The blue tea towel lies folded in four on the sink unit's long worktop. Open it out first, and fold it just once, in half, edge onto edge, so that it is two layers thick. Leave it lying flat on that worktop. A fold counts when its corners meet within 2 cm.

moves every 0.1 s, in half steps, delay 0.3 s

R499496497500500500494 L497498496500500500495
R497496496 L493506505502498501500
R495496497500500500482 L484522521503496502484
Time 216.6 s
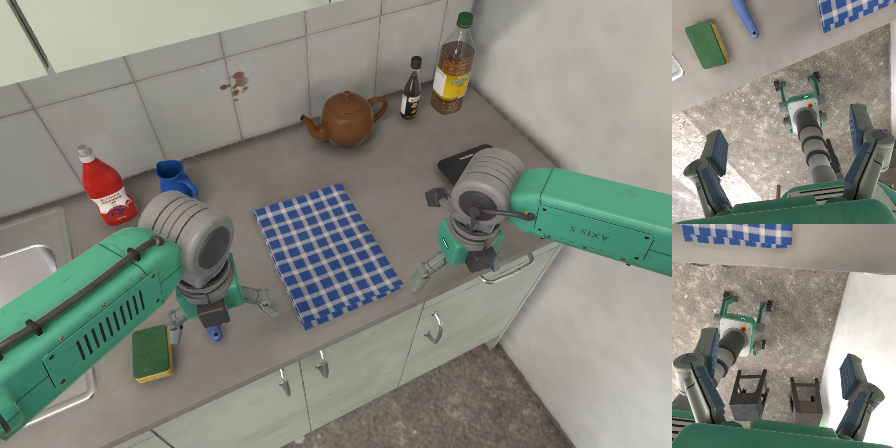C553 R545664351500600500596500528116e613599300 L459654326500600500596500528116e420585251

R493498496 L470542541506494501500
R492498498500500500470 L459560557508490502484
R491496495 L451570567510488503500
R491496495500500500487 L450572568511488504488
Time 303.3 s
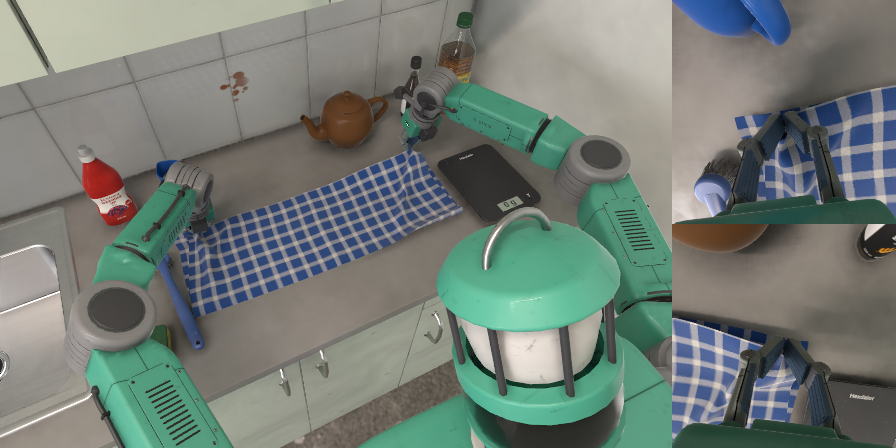C553 R544705471488595528591500541003e612653397 L420716415484595526593505538003e423643317

L490496490500500500522
L491496492
L492494493
L496490495
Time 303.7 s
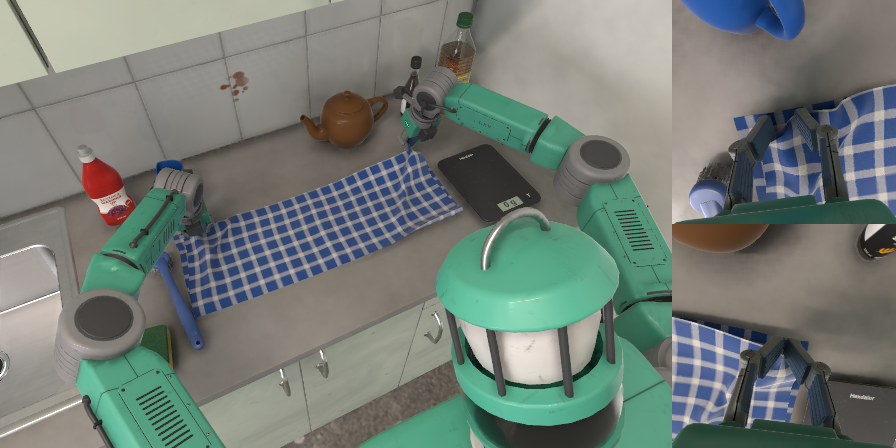C553 R543705471488595528591500541003e612653397 L419717414489595528593500538028e421644315

L498484495
L503472495
L505460491
L508450491
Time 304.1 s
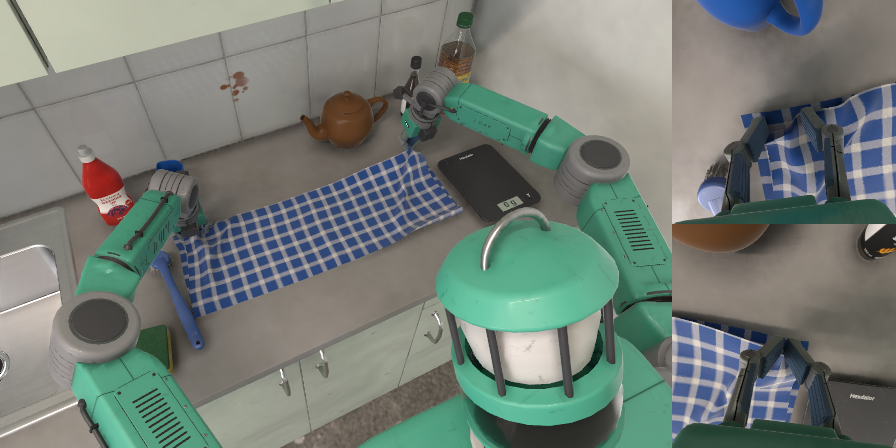C553 R543705471488595528591500541003e612653397 L417716413489595529593500538039e420644314

L507450488e499488497
L507466492
hold
hold
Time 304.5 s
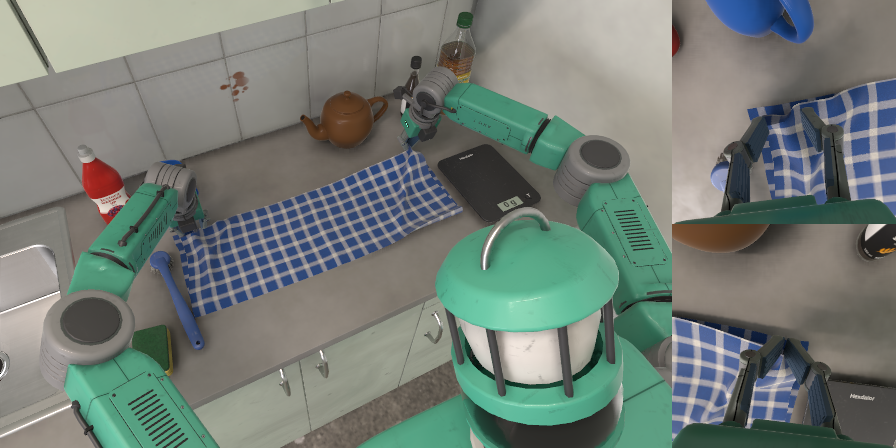C553 R543705471488595528591500541003e612653397 L417710412488595529593500538039e419639312

hold
L500496496
hold
L501504498500498500497
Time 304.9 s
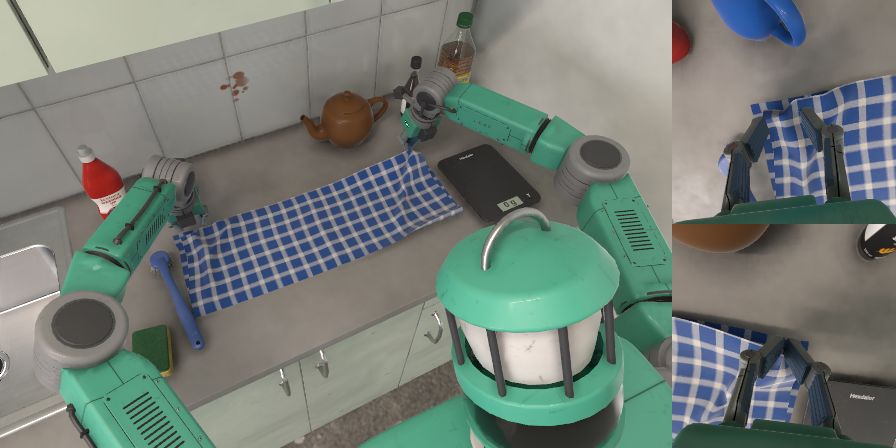C553 R543705471488595528591500541003e612653397 L418706412488595529593500538038e419638312

L503520502500494500500
L506534506500492500500
L506540506500492500500
L506536501500492500500
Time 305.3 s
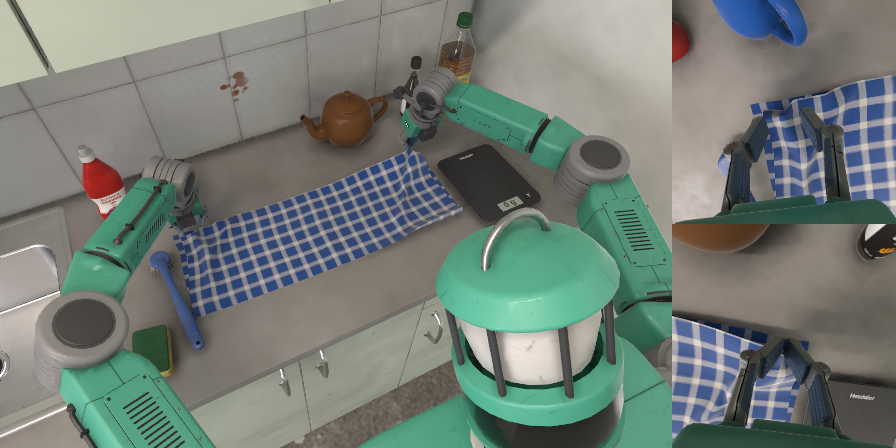C553 R543705471488595528591500541003e612653397 L418707412488595528592500539038e419638312

L506528494
L505518491
L502512492
L501506494
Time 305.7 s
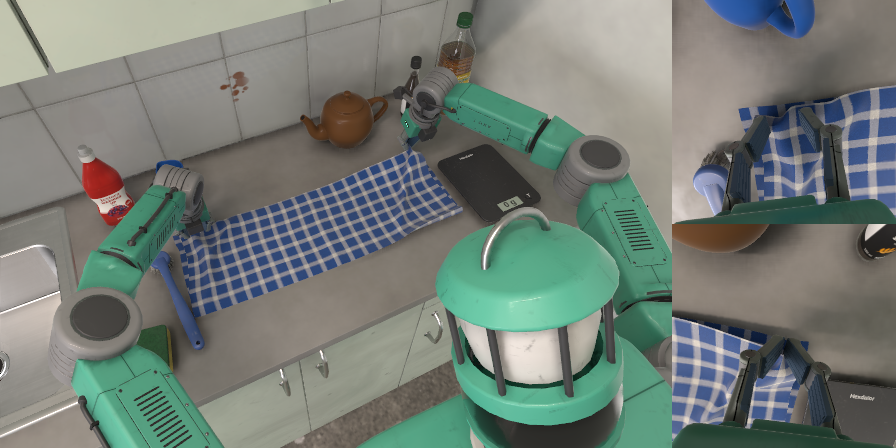C553 R543705472488595528591500541003e612653396 L419715413487595527590500544035e421642314

L503504495
L502504497500500500490
L500504496
L500504496500500500490
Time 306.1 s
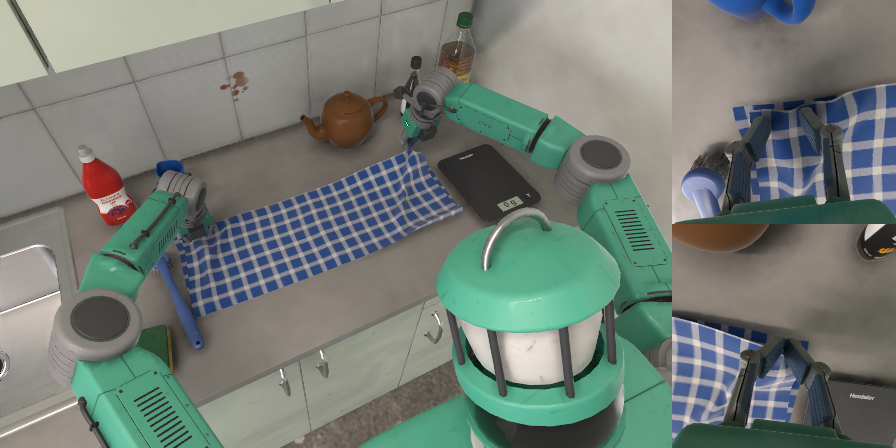C553 R544705471488595528591500541003e612653397 L420717412487595528590500544036e421642314

L500504496500500500490
L501502498500500500490
L499502497500500500490
L499502497500500500490
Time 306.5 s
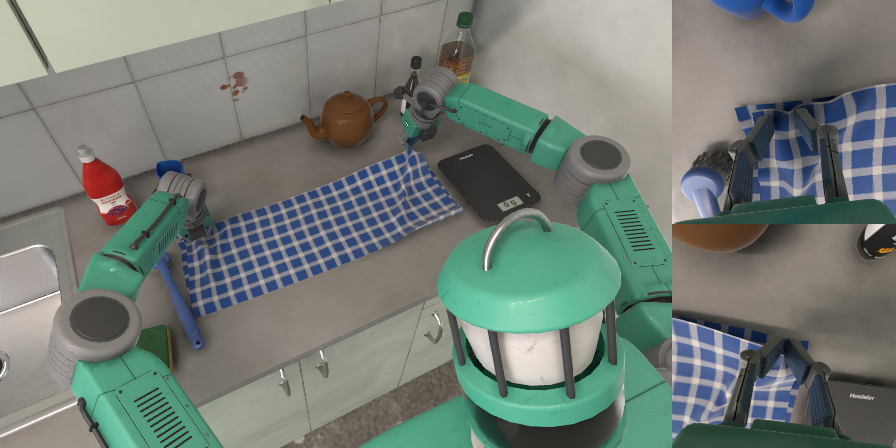C553 R544705471488595528591500541003e612653397 L420717412486595528590500544026e420642314

hold
hold
L499502497500500500490
L499502497500500500492
L502502497500500500492
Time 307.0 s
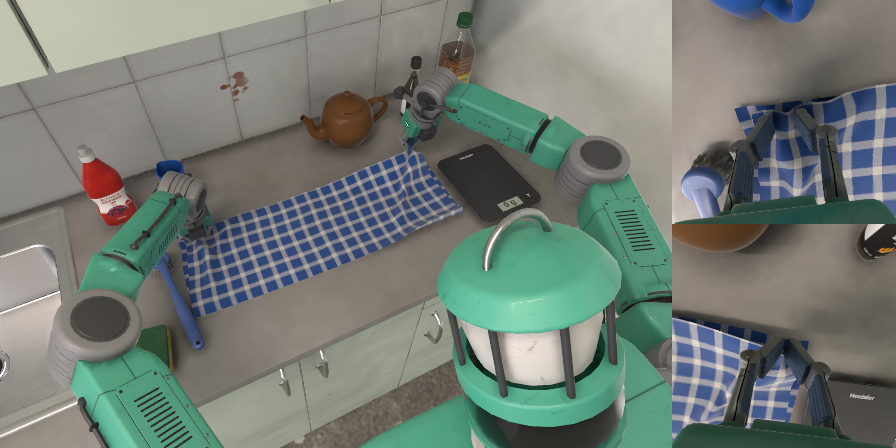C553 R544705471488595528591500541003e612653396 L420717412486595528590500544018e421642314

L502496497
L499486497
L500472496e500502500
L504454493
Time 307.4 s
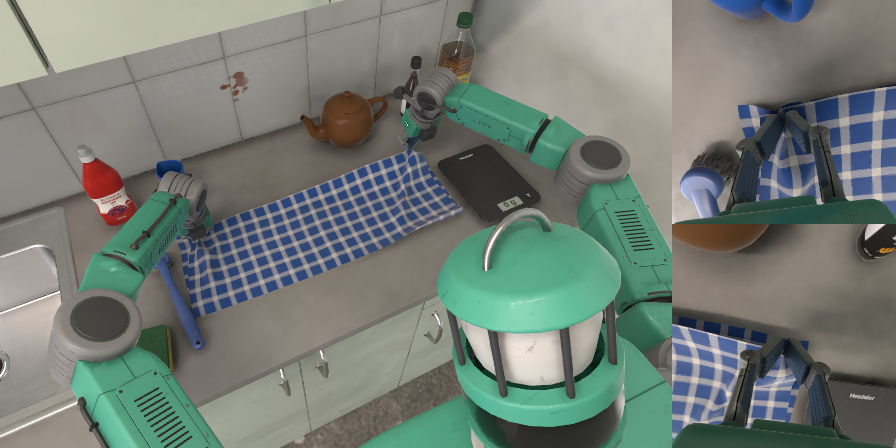C553 R543705471488595528591500541003e612653396 L420717412486595528590500544006e420642314

L506446490500500500495
L510442490
L510456490
hold
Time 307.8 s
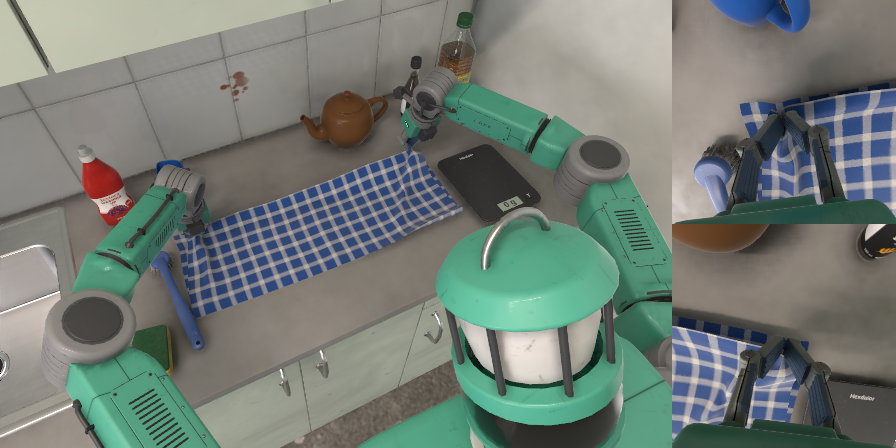C553 R543705471488595528591500541003e612653396 L420711411486595528590500544004e420641313

hold
L499498497
hold
hold
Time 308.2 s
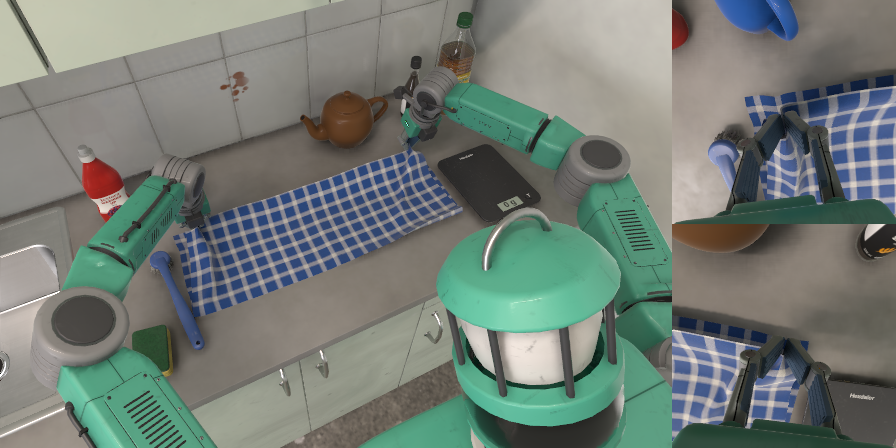C553 R543705471488595528591500541003e612653397 L422705410486595528590500544003e420635311

hold
R506484485503500499500 L503484490500502500500
R512470470505500498500 L508470482501502503500
R520452452507500495500 L514450471502502505500
R524442440508502493500 L517440461501504507500e492470477
R525438434508502493500 L517438457501504507500
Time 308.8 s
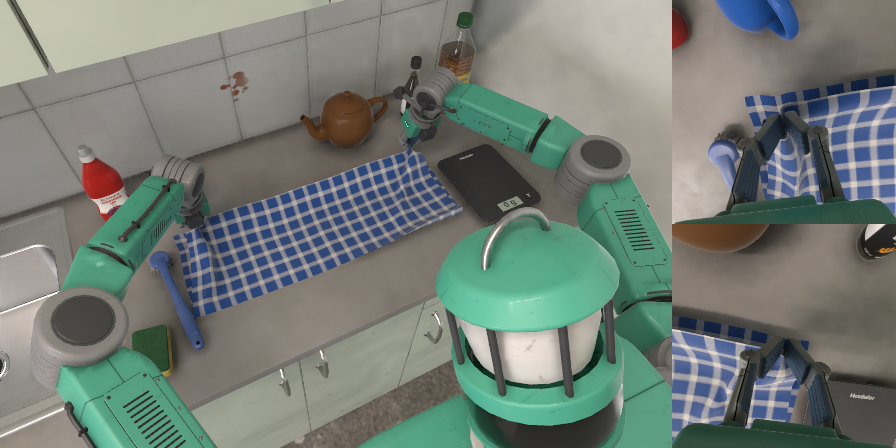C553 R544704471488595528591500541003e613652396 L422704410487595528590500544003e419635311

R525442431508502493500 L518444455499504506500
R527446428509500491500 L521446450501504507500
R529450427510500490500 L524450445501502510500
R531454424509500489500e536478488 L525456438502502513500e491466463
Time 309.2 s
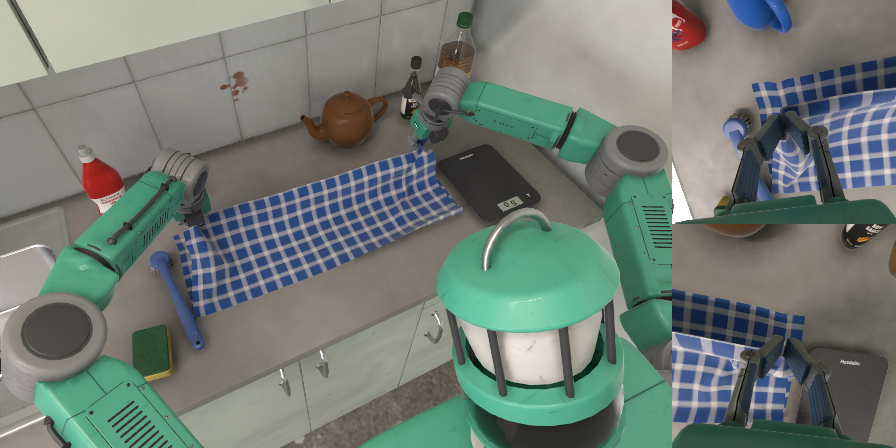C553 R548694460491593535592494540003e625645395 L425694403483594529591504541003e417627304

R530458425509500489500 L527460439501502510500e492472466
R523468439507500492500 L521468450501502507500e495478472
R516474454506500494500 L514476462501502507500e501482482
R509486475 L506486481e500494496
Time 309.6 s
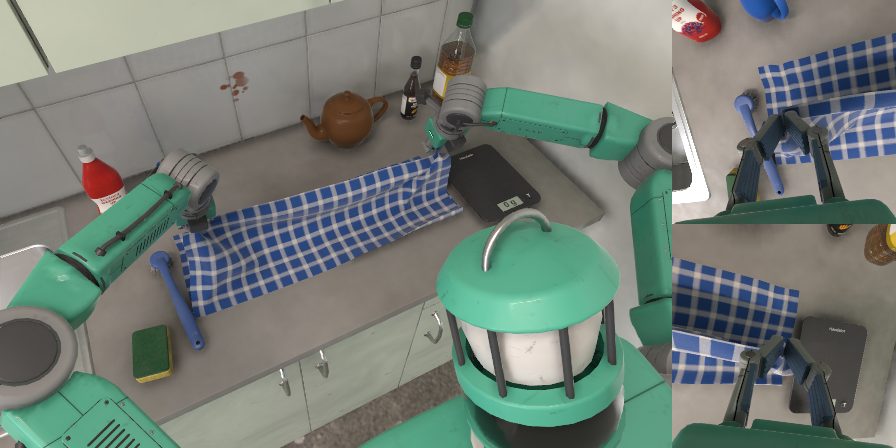C553 R554684445497591542591485539003e636639392 L430683392477592531591510540003e415618296

R503494490499500497500 L502494492
hold
hold
hold
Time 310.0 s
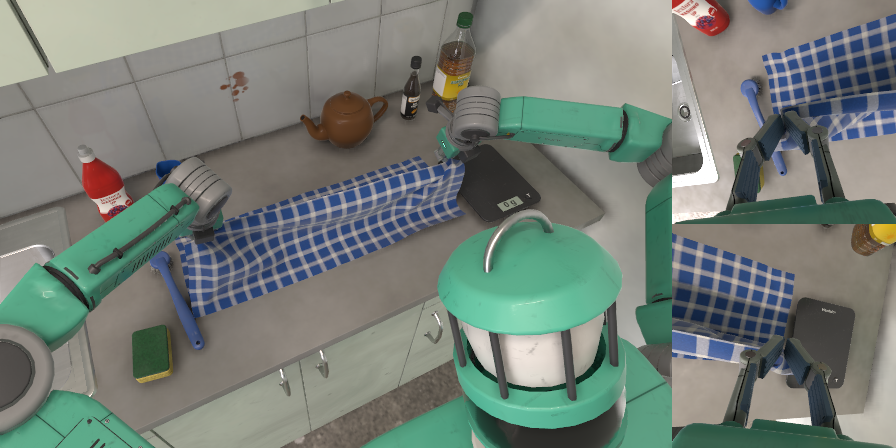C553 R558679436500589546590480538003e640636390 L433678385473591532591514538003e414614290

hold
R501496498 L501496498
Re494490499
Re495472493
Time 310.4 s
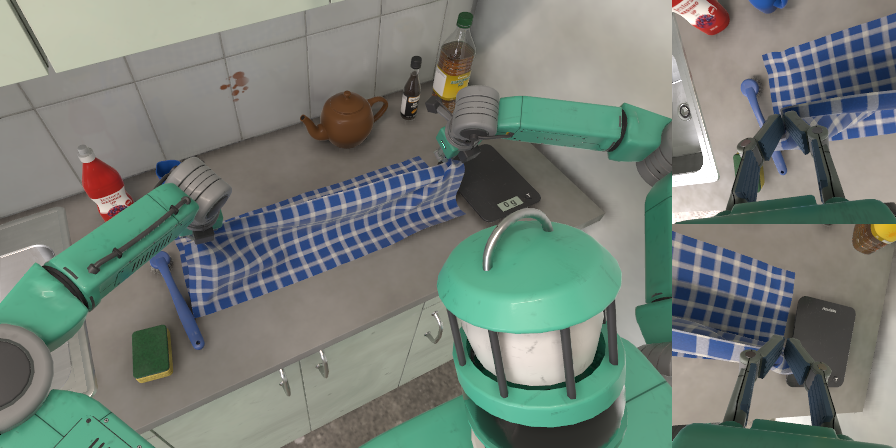C553 R558679436501589545590480538003e640636390 L433679385473591532591514538003e414614290

Re492452486
Re489444482
Re486440481
Re483444481
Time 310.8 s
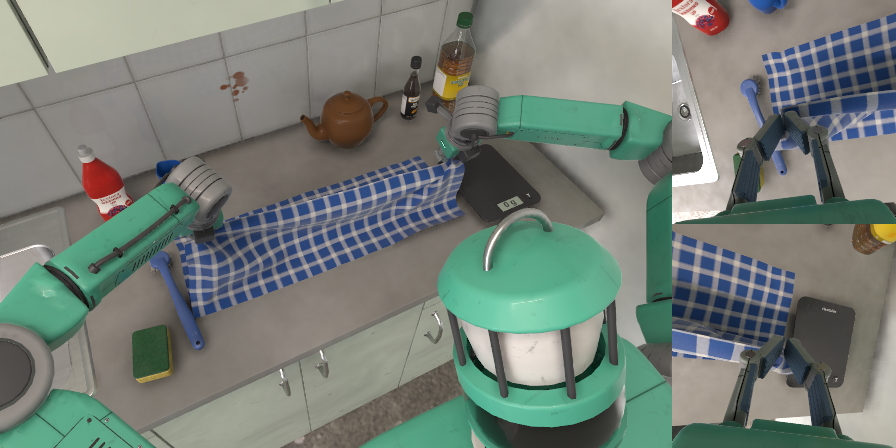C553 R558679436501589545590480538003e640633389 L433679385473591532591514538003e414614290

Re481446480
Re478448478
hold
hold
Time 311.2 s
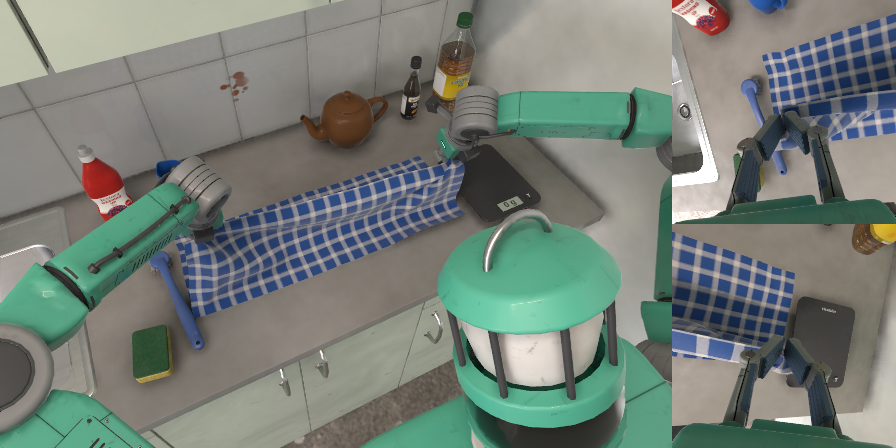C553 R558679436501589546590480538003e638621385 L433679385473591532591514538003e414614290

hold
hold
hold
hold
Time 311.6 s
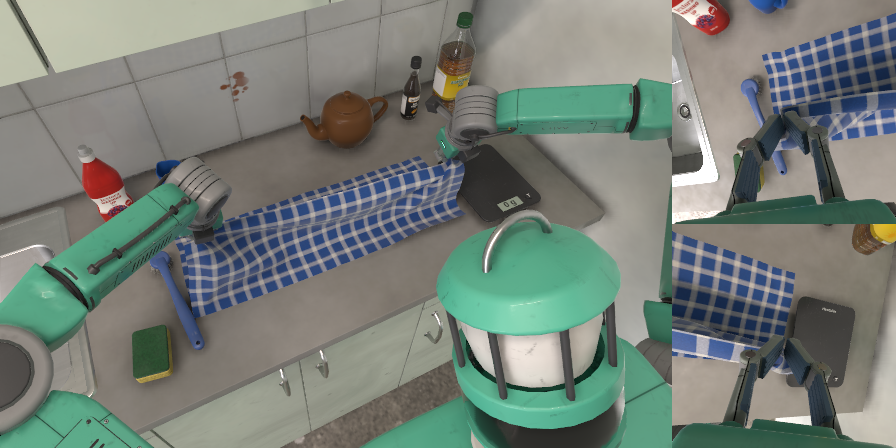C553 R558679436501589545590480538003e636614382 L433679385473591532591514538003e414614290

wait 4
B498499500
B490499500
B476499500
B462500500
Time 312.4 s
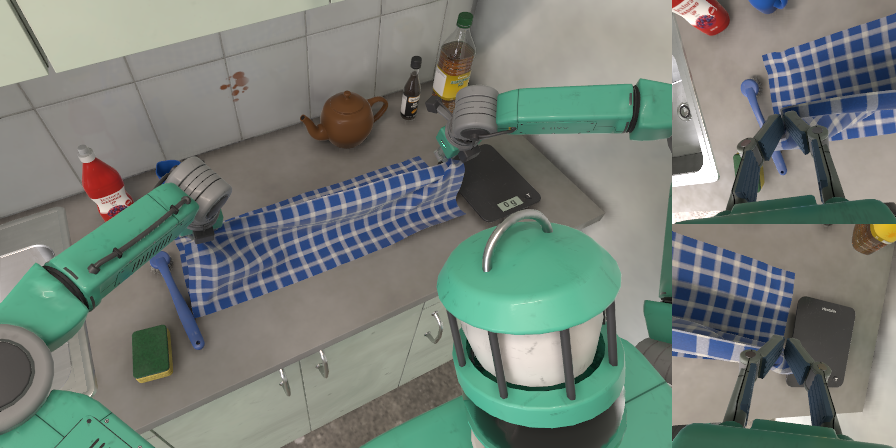C553 R558679436501589545590480538003e636614382 L433679385473591532591514538003e414614290

B450499500
B442499500
B437499501
B439499501
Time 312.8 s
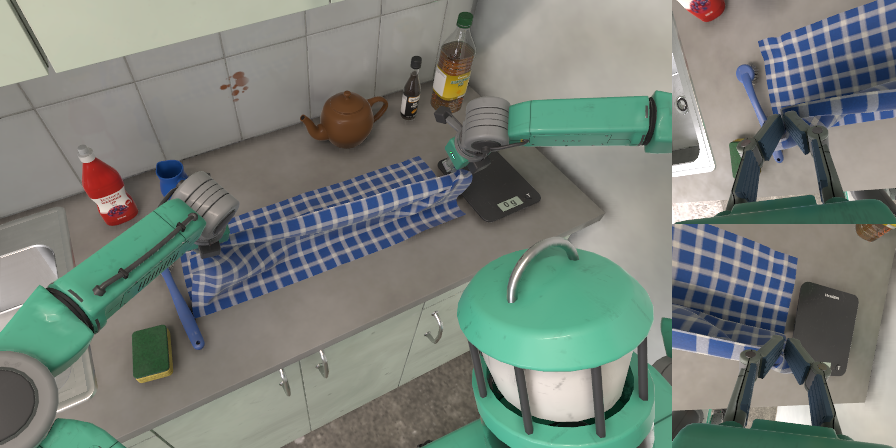C553 R563680426501589545590480538003e640614374 L438679375473591532591514538003e418614282

B445499500
R499498502 B454499500
B467499500
B482499500
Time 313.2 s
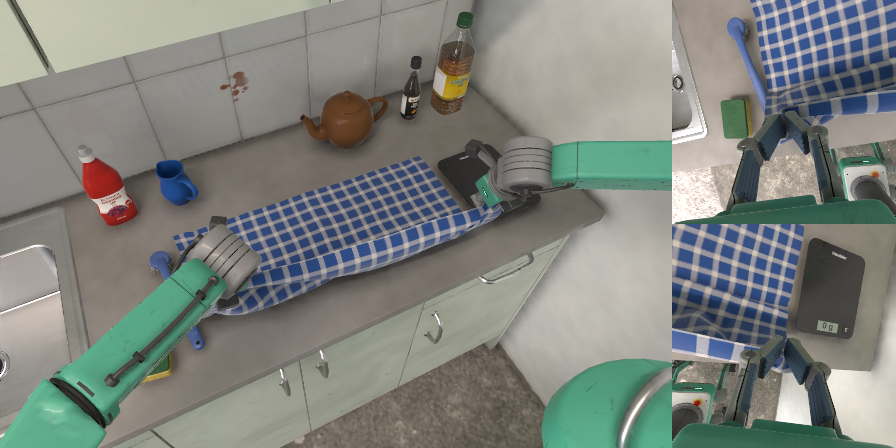C553 R573679402501589546590480538003e650614352 L448678351473591532591514539003e428614259

hold
hold
hold
hold
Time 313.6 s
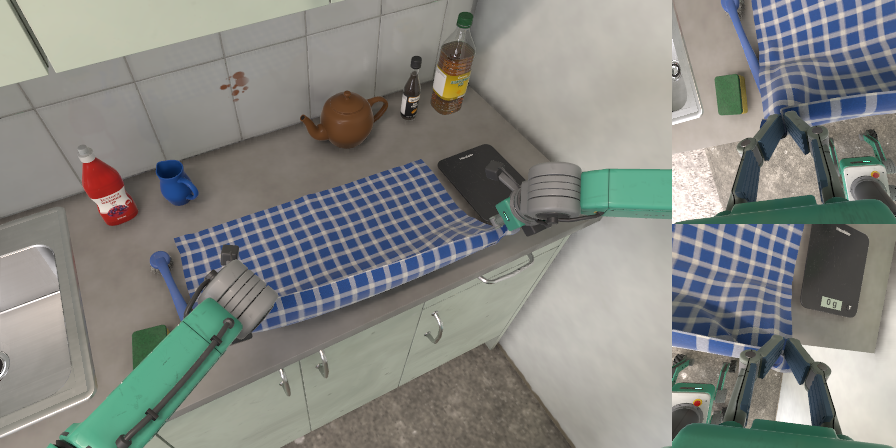C553 R578679391501589546590480538003e656614338 L453678340473591532591514539003e434614246

hold
hold
hold
hold
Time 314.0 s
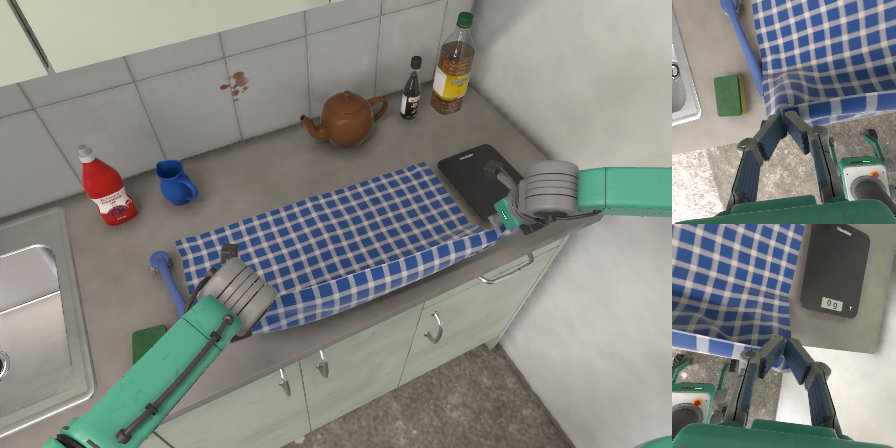C553 R578679392501589545590480538003e656614338 L453679341473591532591514538003e434614246

hold
R505510487507498499500 L504510489504502505500
R508528477514496499500 L508528482510502510500
R514548467523496497500 L512550470514504517500
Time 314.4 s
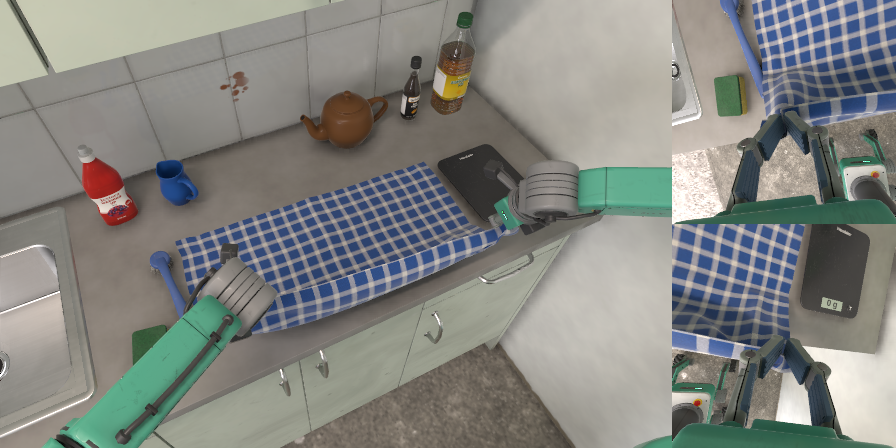C553 R578679392501589545590480538003e656614338 L453679341473591532591514538003e434614246

R518560460530494496500 L514560462518504521500e494508499
R517564457529492498500 L514566462518504521500e494514506
R514562459526492499500 L512564466517504519500e497520514
R511560467522494498500 L512560470514506517500e498524520
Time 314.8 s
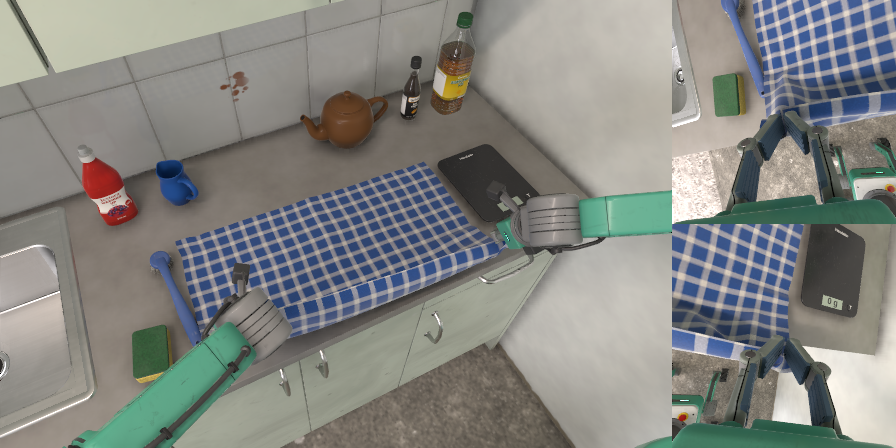C553 R580687388501583556589474538003e658615338 L455686337466586539591519538003e433614245

R510558474519494499500 L510558474513506514500e496528523
R511556476516496500500 L509556475512504511500e497532526
R509554475516496500500 L509554475510504510500e499534527
R509546480514496499500 L507546479509504509500
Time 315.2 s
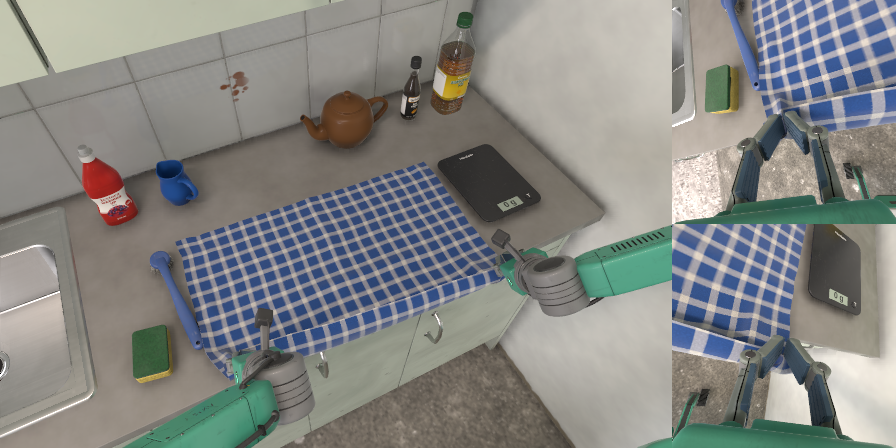C553 R582700380498572570587467537003e658618340 L457700330457575550589527537003e432617246

R506530485510496499500 L506532485507502508500
R505514491 L503514490
hold
R501498498
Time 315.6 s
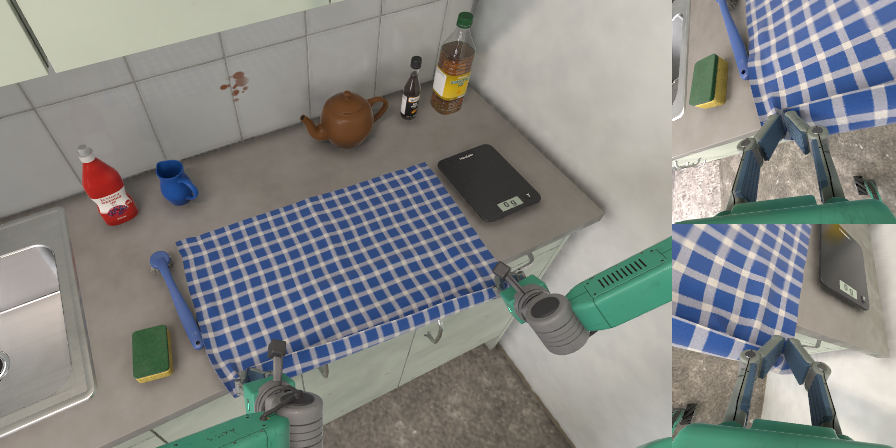C553 R584711376496564577586463536003e654625344 L459711326453568556588530537003e431624251

hold
L500498500
hold
R501496498502500501500 L501498498502500501500
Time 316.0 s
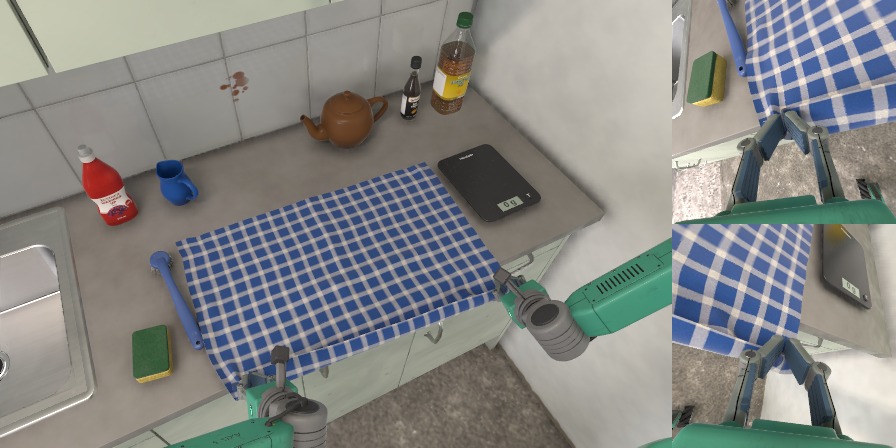C553 R584712376495563577586463536003e653626345 L459712326453567557588531537003e432625252

R505496496509496508500 L501496494511502501500
R508496491516492516500 L502496488521506503500
R511496485521492521500e535536503 L504496484529508502500
R509494484521492521500 L504496484530508503500
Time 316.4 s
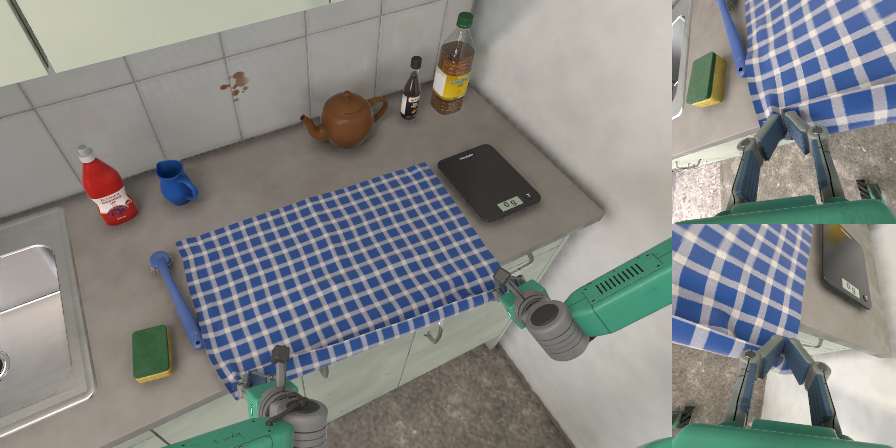C553 R584712376495563578586463536003e653626345 L459712326452567558588531537003e432625253

R506496490516492516500 L504496489524506502500
R504498493510494510500 L502496492515504502500
R503498495507498508500 L503496495512502500500
R503496495507498508500 L524506498511504497500e544464545
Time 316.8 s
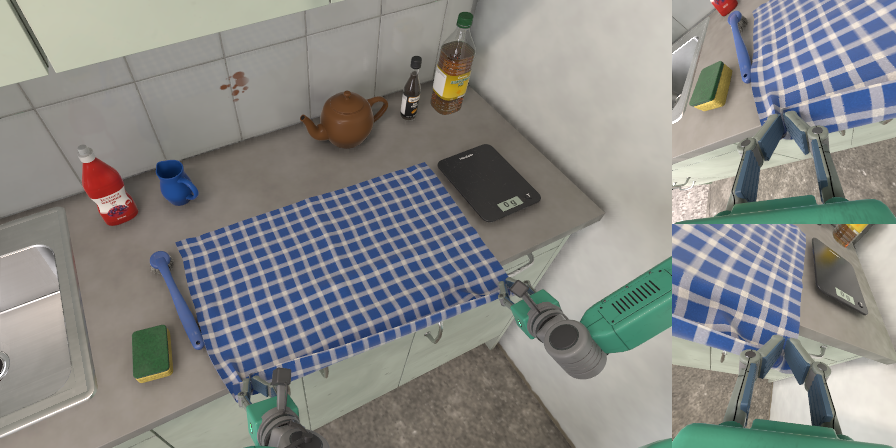C553 R586712373482550585588471536003e659632345 L460712323455553572589525538003e428630250

R503496495508498507500 L531512497508506498500e615400589
R506498497506496506500 L506496494508502502500e675358598
R505490498501498503500 L477474496501496503500e644380546
R501476503492502498500 L477462501491492500500
